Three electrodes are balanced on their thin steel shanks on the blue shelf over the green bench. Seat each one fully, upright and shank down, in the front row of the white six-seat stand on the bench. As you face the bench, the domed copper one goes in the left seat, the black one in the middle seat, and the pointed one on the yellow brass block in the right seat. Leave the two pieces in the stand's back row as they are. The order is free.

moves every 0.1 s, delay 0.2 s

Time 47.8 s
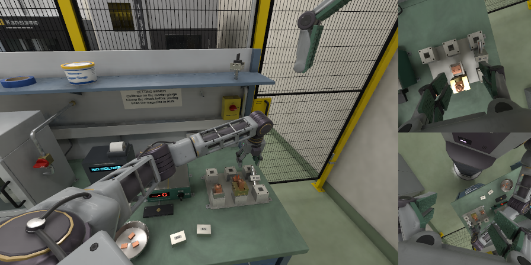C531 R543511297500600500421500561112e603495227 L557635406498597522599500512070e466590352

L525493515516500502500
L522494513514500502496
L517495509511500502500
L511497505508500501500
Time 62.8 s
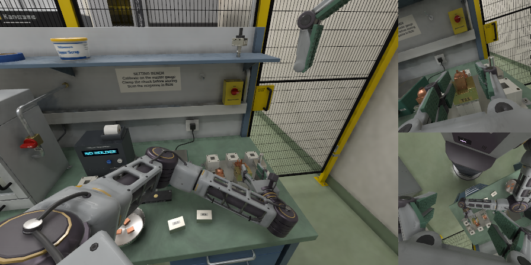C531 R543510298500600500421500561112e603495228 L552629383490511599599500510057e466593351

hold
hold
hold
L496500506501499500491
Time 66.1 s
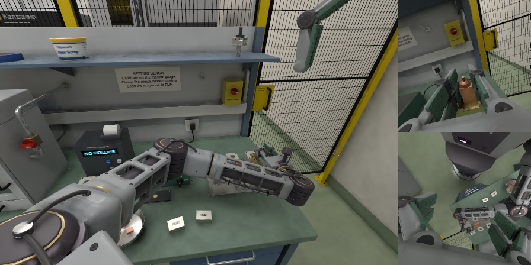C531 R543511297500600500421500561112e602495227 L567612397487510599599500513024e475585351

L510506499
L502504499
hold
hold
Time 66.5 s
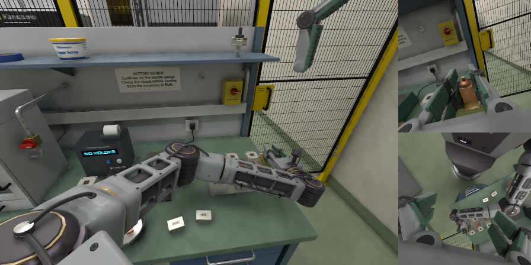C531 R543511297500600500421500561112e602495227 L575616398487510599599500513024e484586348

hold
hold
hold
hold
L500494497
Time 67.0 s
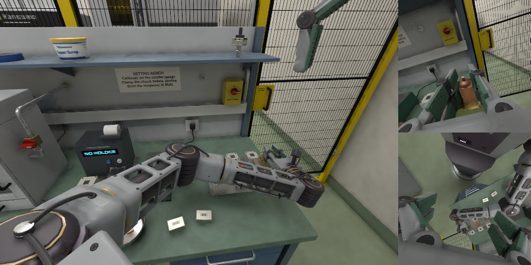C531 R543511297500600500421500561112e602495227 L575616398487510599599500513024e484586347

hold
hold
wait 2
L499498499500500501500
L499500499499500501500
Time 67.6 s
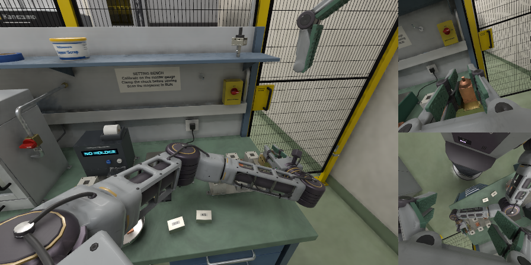C531 R543511297500600500421500561112e602495227 L575615397487510599599500513024e484586347

L499501499498500500500
L500500498
L499501498
L499501498500500501500
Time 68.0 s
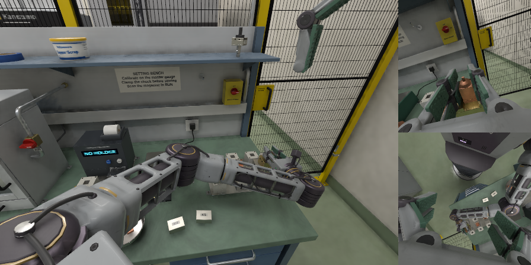C531 R543511297500600500421500561112e602495227 L575617398487512598599501513024e484587347

L499501498
L499501498
L499502498
L499501498
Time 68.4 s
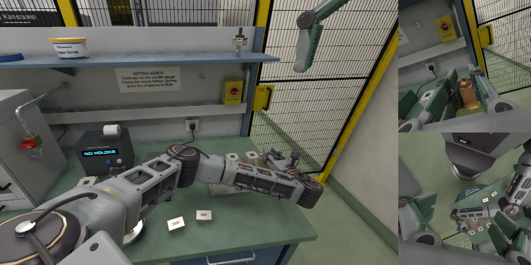C531 R543511297500600500421500561112e602495227 L575619398487513598599502513024e484588347

L500501498
L500501498
L499501498
L499500498
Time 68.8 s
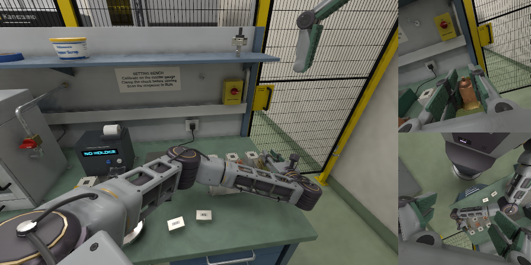C531 R543511297500600500421500561112e602495227 L575622398487513598599502513024e485589346

L499500498
L499501498
L499501498
L499501498
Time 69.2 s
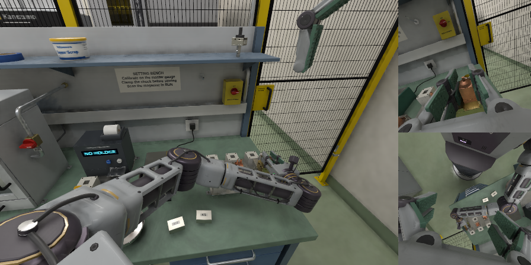C531 R543511297500600500421500561112e602495227 L575624398487513598599502513024e485590346

L499501498
L499501498
L499501498
L499501498
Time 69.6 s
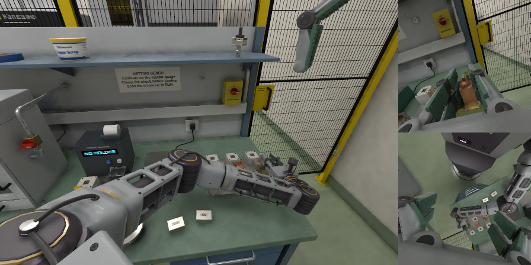C531 R543511297500600500421500561112e602495227 L575627398487513598599502513024e485591345

L499501498
L499501498
L499501498
L500501498
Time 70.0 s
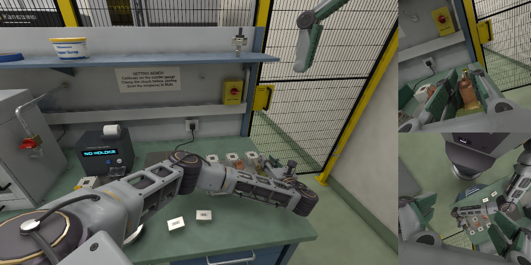C531 R543511297500600500421500561112e602495227 L575630398487513598599502513024e485592344

L500503498
L500496498
hold
hold
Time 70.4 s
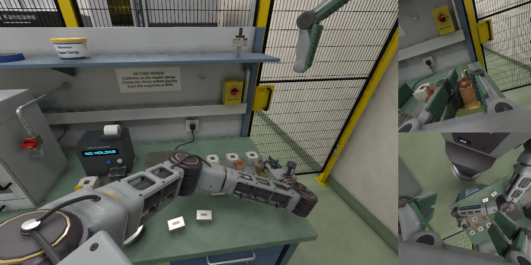C531 R543511297500600500421500561112e603495228 L575630399487513598599501513024e486593345

hold
hold
hold
hold
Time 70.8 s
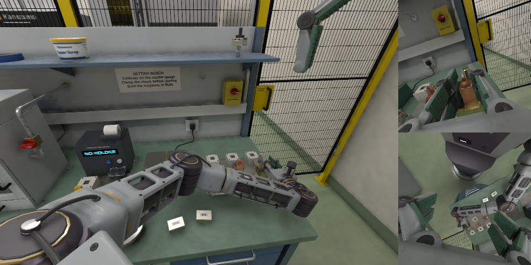C531 R543511297500600500421500561112e602495227 L575630398487513598599502513024e486593344

hold
hold
hold
L499498498500500500526
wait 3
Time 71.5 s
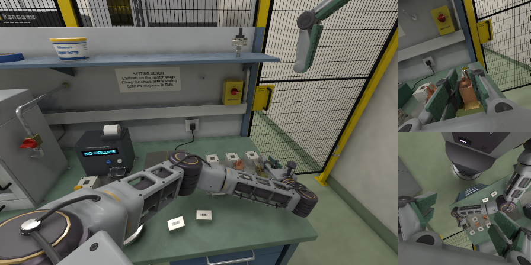C531 R543511297500600500421500561112e602495227 L575630398487513598599501513028e486593344

hold
hold
L500498498
L500491492
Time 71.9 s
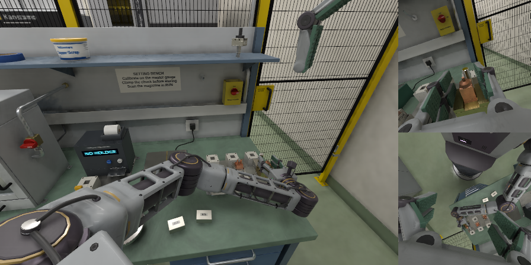C531 R543511298500600500421500561112e603495228 L575630398487513598599502513051e486593345

L501481485500500499500
L499470481500501499504
L497461482500502499500
L491455493500503499500
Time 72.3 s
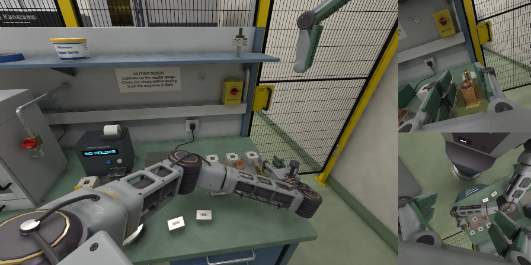C531 R543511297500600500421500561112e602495228 L576625394488513598599501512051e486592345

L485451505499505499504
L481449514499506500500
L479448518499507500504e465473517
L479449519499507500500
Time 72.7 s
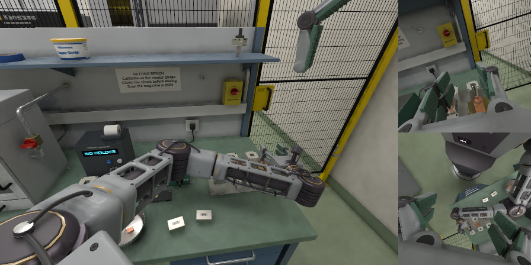C531 R543511298500600500421500561112e602495228 L571606393495515599600500505058e478585351

L479449519499507500504
L479449518499507500500
L479448518499508500503
L479449517499508500500
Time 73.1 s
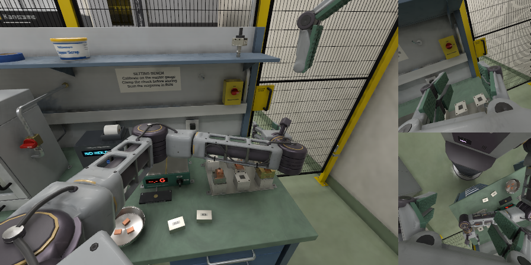C531 R543511298500600500421500561112e603495228 L563585401505517598600500495066e462574357

L479449518499507500504
L480449518499507500500e470478500
L480449517499508500504
L480449517499508500500
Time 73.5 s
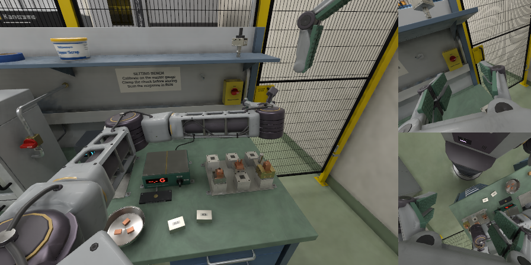C531 R543510298500600500421500561112e603495228 L554564410516520597599500483073e446565359

L479447517499507500503
L480450517499507501500
L480450517499508501504
L480449518499508500500
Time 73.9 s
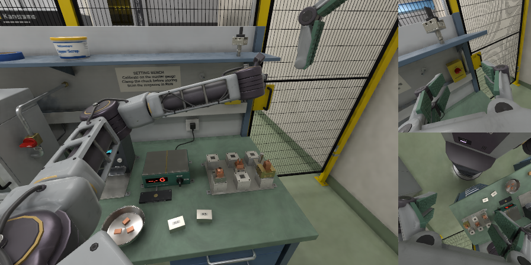C531 R543510298500600500421500561112e603495228 L546542418527522594596500473079e434557357

L481450520499508500503
L482452524499508500500
L484454528499509500500
L489462534500509501500
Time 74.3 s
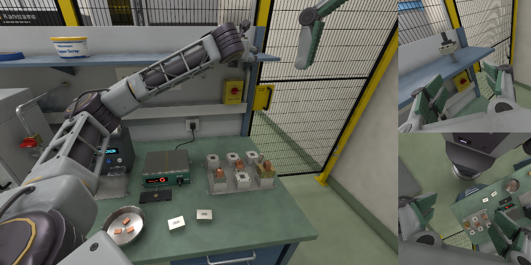C531 R543510298500600500421500561112e603495228 L537522428538524589592500461086e427551355

L493470537500509501500e511488502
L498481532500507500500
L501491523501504499505
L503499511
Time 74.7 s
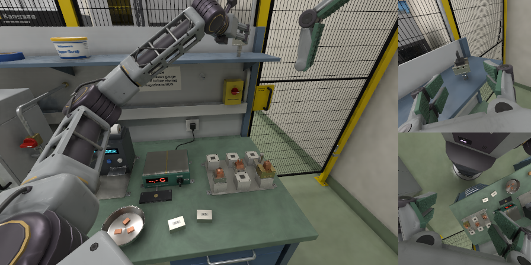C531 R544510298500600500421500561112e603496227 L533508443549526583586500449086e429547355

hold
L500498498500500500497
L500498497
hold
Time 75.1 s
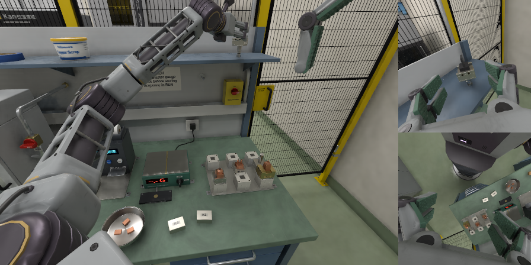C531 R543511297500600500421500561112e603496227 L534507448551526582585500447091e431546355

hold
hold
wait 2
L501499497
hold
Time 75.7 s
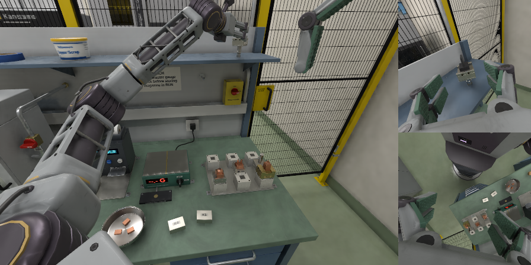C531 R543511297500600500421500561112e603496227 L534507448551526582585500447088e432546356

hold
hold
L504502506500500500503
L509505514500501500492
L514507519
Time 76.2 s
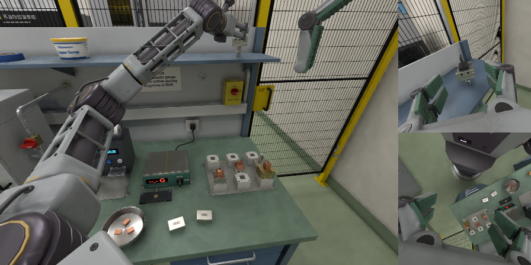C531 R543511297500600500421500561112e603495227 L534508448551526582585500447088e432546356

L515506520501501500484
L514504519
L512501516500500500496
L510499513
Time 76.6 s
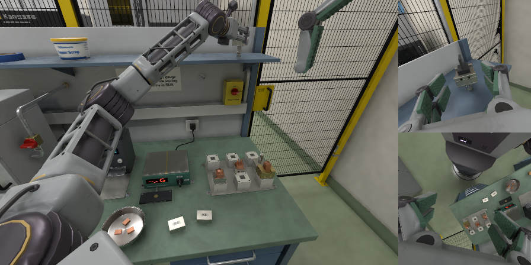C531 R544511297500600500421500561112e603496227 L539511456553526581584500446074e439546357

L508498510
L505499505
L502498500
hold
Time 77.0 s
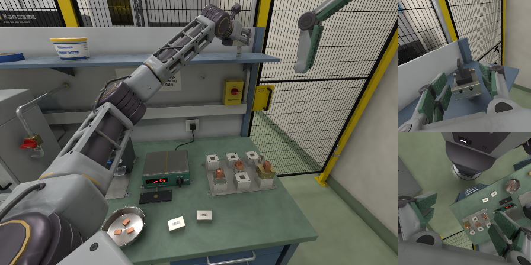C531 R543511297500600500421500561112e603495227 L543512463553526581584500445070e446545358

L499498498501500500460
L500498498501500500460
L500498498500500500460
L501498497500500500460
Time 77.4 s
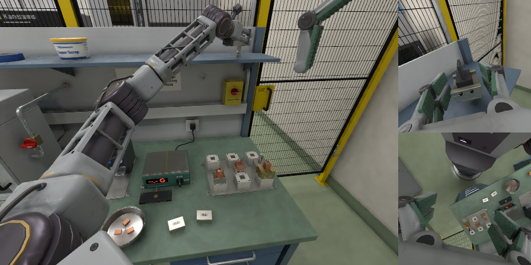C531 R543511297500600500421500561112e603495227 L544512464553526581584500445067e447545358

L500498497500500500490
L500498497500500500490
L500498497500500500490
hold
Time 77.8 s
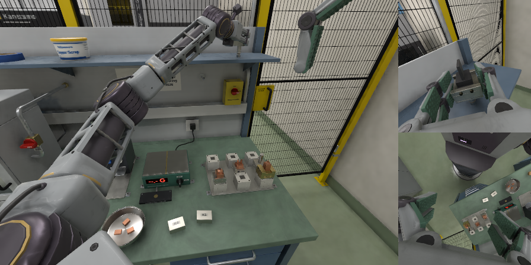C531 R543511297500600500421500561112e603495227 L544512464553526581584500446052e447545357

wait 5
L500497497
hold
hold
L500486495
L500475493
L501467484501499499500
L503468473501497500500
L505476460501496500500
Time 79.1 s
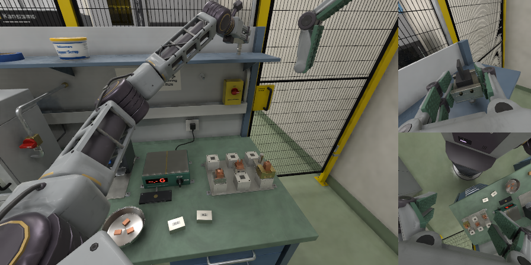C531 R543511297500600500421500561112e603495227 L544508463552526581584500446052e449543357

L506486450500496499500e490496499
L507496445500495499500e487499499
L507500444500494500500
L508508445500493500500
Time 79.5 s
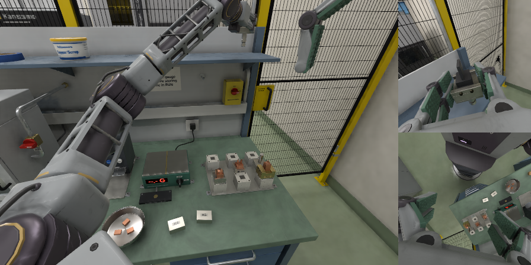C531 R543511297500600500421500561112e603495227 L545500449548526584587500450052e445540356

L507517448500493500500
L506529455500492500500
L504537462500491500500
L503545471500491500500
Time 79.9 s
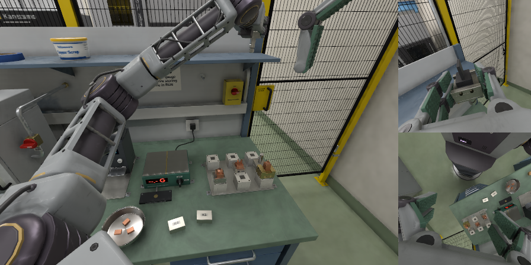C531 R543511297500600500421500561112e603495227 L548504426539526588591500459052e441541356

L502549478500491500500
L501551481500491501500e502513502
L500552482500492501500
L500551482500492500500
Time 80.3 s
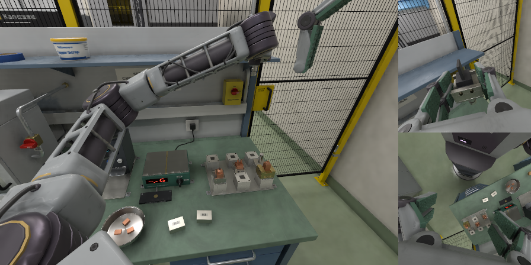C531 R543511297500600500421500561112e603495227 L549524414527525593596500472052e440547357

L500551482500491500500
L501552482500491500500
L501553482500491500500
L500553482500491501500
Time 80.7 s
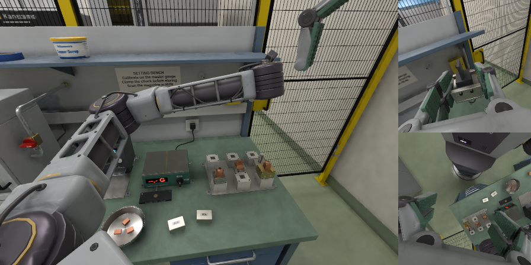C531 R543510297500600500421500561112e603495227 L549546406516525595599501484052e442553358

L500551483500492501500
L500551483500492500500e518518500
L500552483500491500500
L500552484500492500500
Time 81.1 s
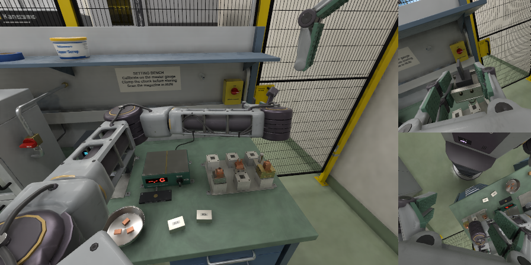C531 R543510297500600500421500561112e603495227 L549569400504525597600502496052e448561359

L501553486500493500500
L501549490500494500500
L500544493500495501500
L499532495500496500500
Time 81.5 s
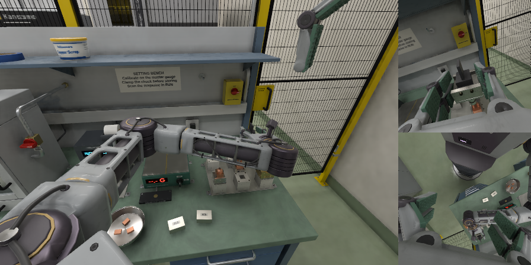C531 R543510297500600500421500561112e603495227 L549593394492525596600501508052e455571358

L500522495
L500509497
hold
hold
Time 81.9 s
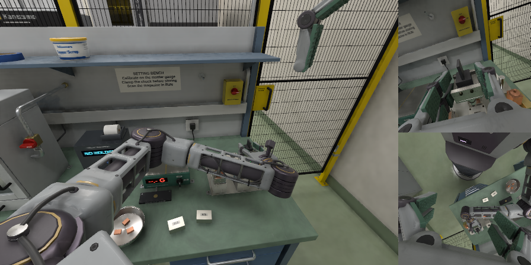C531 R543510297500600500421500561112e603495227 L549609392486525596599501514052e459578356

hold
L500497498
hold
L500497499
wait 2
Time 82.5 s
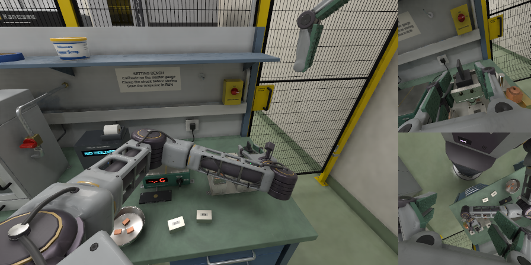C531 R543510297500600500421500561112e603495227 L549610392487526596599501513052e459579356

hold
L499507499501500500500
L499518499502500500500
L499527499e506509497
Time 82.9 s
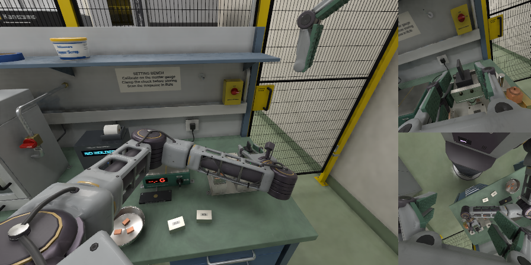C531 R543510297500600500421500561112e603495227 L549611392487526596599501513052e459579356

L500528499502500500500
L499524499
L499519498501500500500
L499509498
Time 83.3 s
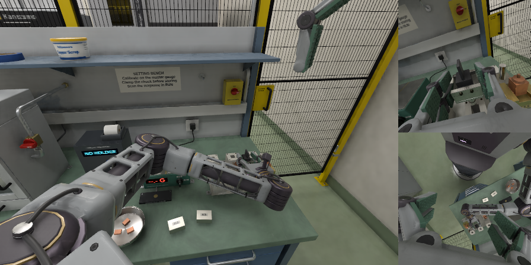C531 R543511297500600500421500561112e603495227 L549623393486523596599501514052e461583355

hold
hold
L500497498
L500499498
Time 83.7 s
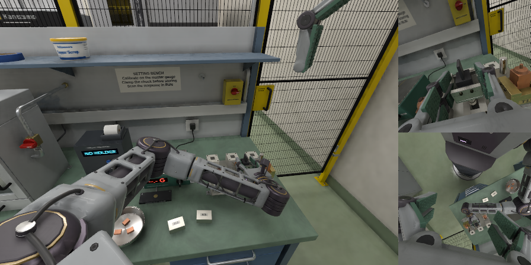C531 R543511297500600500421500561112e603495227 L548627393487523596599501514052e461585354

L500502498501501500500
L500503497
L500502498
L500502498
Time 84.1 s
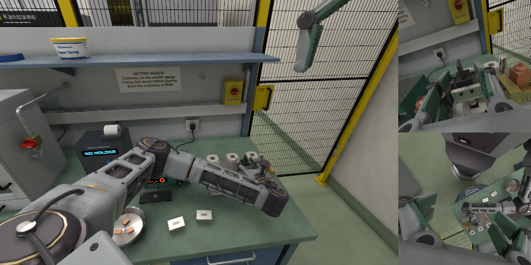C531 R543511297500600500421500561112e603495227 L548629393487522597599501513052e461586354

L500503498
L500503498
L500502498
L499502498
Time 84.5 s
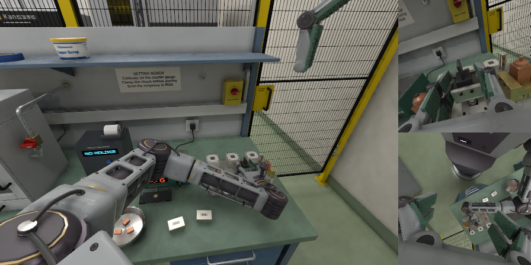C531 R543511297500600500421500561112e603495227 L548631392487522597599501513052e461587354

L499502498
L500502498
L500503498
L500503498
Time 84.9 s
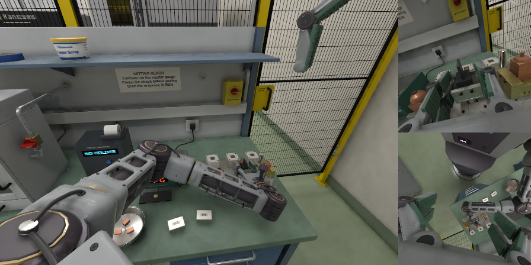C531 R543511297500600500421500561112e603495227 L548634392487522597599501513052e461588353

L500503499
L500502499
L500502498
L500502498
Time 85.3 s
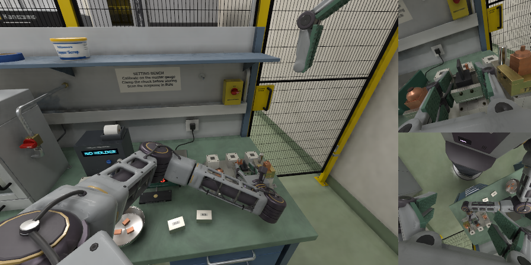C531 R543511297500600500421500561112e603495227 L548636393487522597599501513052e462589353

L500503498
L500503498
L500502498
L500502498
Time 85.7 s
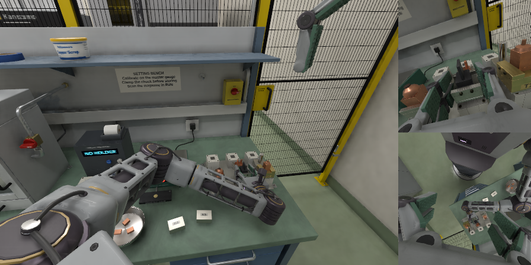C531 R543511297500600500421500561112e603495227 L548639392487522597599501513052e462590353

L499502498
L499503498
L500502499
L500502498
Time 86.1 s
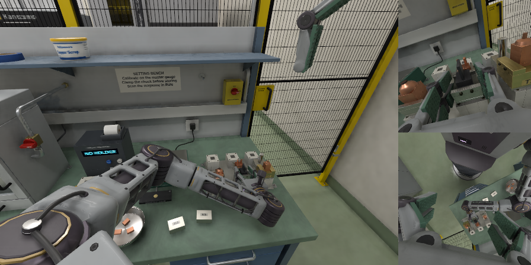C531 R543511297500600500421500561112e603495227 L548641392487522597599501513052e463591352

L500503498
L500505498
L500497499
hold
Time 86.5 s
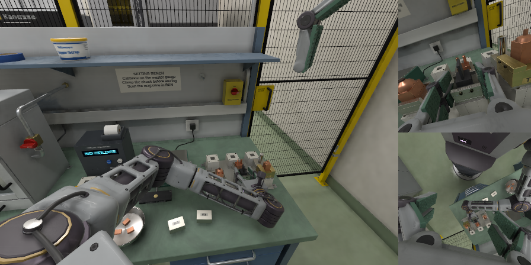C531 R543511298500600500421500561112e603495228 L549642393487522597599500513052e463592352

L500497499
hold
hold
hold
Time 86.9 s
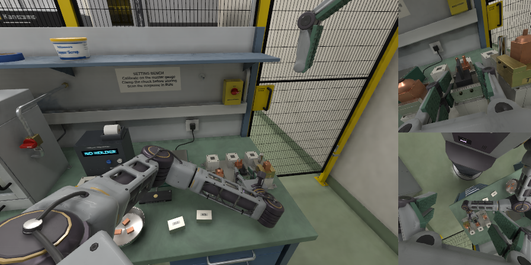C531 R543511298500600500421500561112e603495227 L548642393487522597599500513052e463592352

L499498498500500500518
hold
hold
hold
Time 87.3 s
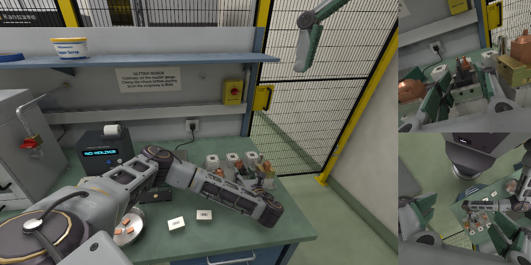C531 R543511297500600500421500561112e603495228 L548642393488522597599500513056e463592352

hold
L501492493500501500500
L502484486
L502474480499501500500
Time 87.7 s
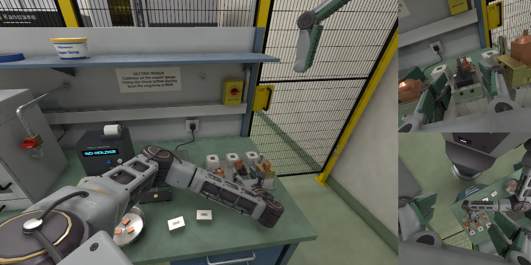C531 R543511298500600500421500561112e603495228 L548642392488522597599501513070e463592352

L503469477499502500509
L503464477498503500500
L502462479496503499520
L502458481494504499500
